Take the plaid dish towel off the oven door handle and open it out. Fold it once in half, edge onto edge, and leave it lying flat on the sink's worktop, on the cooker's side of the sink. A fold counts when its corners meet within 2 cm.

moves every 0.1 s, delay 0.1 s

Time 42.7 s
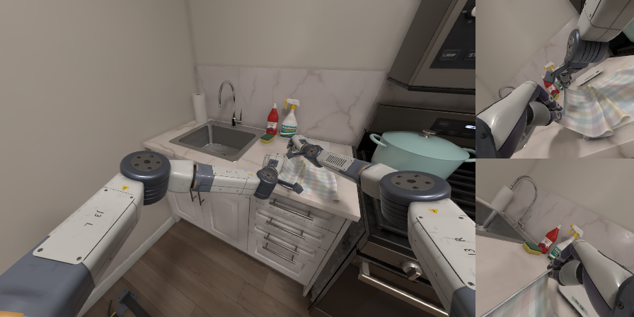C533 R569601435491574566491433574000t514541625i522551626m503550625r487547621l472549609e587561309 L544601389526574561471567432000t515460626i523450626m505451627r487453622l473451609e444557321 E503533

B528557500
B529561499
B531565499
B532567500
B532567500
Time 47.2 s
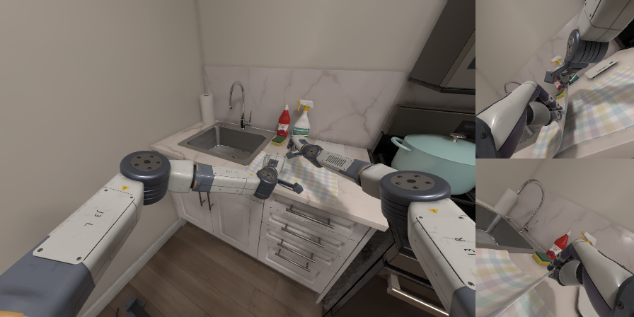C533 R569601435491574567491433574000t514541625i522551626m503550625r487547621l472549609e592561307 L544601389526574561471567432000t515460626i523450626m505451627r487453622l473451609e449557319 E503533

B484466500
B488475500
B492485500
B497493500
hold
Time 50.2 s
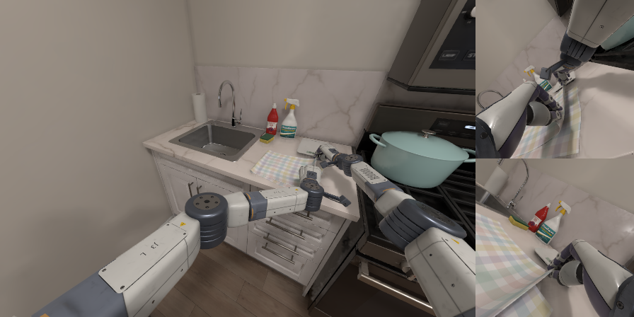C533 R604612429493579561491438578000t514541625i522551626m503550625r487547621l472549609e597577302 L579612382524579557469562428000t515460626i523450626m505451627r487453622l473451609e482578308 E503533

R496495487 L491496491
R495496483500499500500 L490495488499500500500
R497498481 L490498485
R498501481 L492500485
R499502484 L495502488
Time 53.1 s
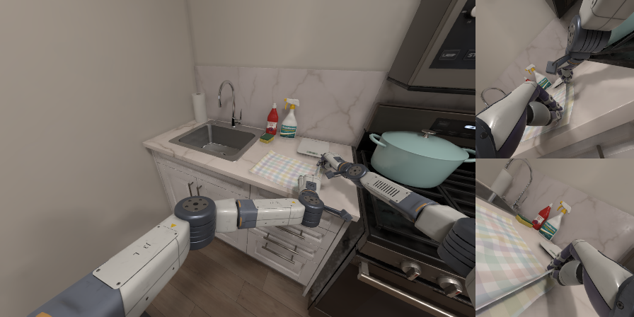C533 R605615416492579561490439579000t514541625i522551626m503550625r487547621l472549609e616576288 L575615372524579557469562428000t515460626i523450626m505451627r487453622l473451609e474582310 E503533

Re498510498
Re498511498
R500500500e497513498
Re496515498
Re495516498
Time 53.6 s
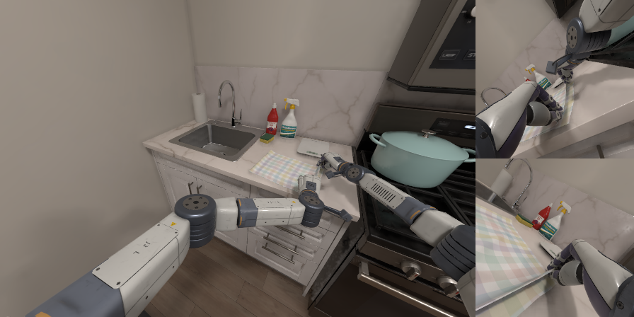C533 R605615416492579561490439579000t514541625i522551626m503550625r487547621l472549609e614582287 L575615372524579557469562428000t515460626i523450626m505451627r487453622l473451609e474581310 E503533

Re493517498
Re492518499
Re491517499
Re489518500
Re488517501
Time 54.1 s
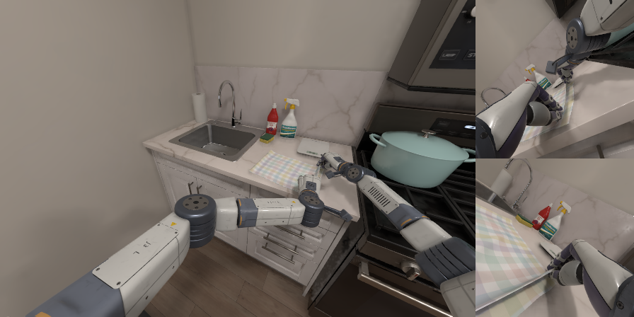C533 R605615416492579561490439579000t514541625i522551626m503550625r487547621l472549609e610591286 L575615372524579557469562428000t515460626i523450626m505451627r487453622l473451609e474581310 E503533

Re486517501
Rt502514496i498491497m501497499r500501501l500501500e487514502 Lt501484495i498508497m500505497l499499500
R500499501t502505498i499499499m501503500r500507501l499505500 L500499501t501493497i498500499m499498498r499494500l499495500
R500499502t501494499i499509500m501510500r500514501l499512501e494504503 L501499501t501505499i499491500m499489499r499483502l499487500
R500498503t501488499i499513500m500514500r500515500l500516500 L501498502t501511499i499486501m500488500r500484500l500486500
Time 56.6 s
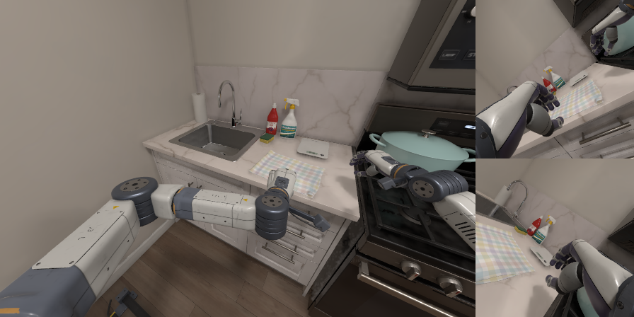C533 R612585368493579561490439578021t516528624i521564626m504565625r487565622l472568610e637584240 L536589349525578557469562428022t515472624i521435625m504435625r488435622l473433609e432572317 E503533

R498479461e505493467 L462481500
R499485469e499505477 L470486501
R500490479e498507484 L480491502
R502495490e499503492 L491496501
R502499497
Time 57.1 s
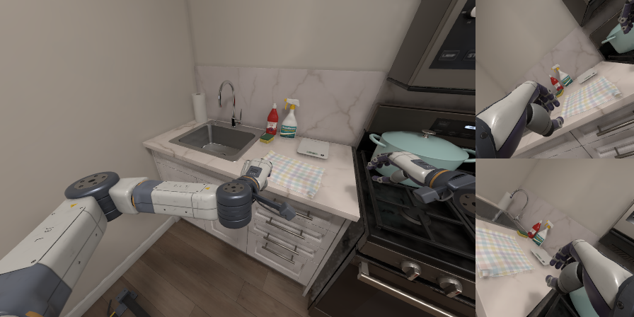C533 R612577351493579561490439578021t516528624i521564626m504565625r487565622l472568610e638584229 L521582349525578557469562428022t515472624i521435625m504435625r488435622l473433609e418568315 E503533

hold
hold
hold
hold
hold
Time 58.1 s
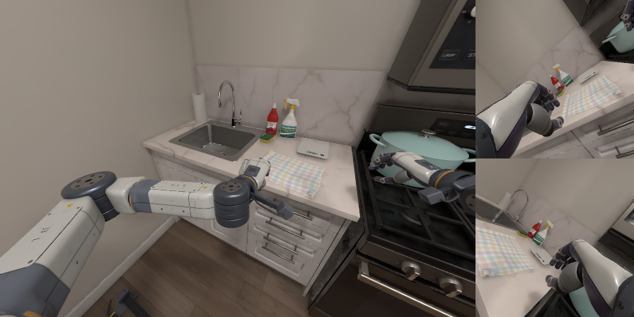C533 R612577351492579561490439579021t516528624i521564626m504565625r487565622l472568610e638584229 L521582349524579557469562428022t515472624i521435625m504435625r488435622l473433609e418568315 E503533

done
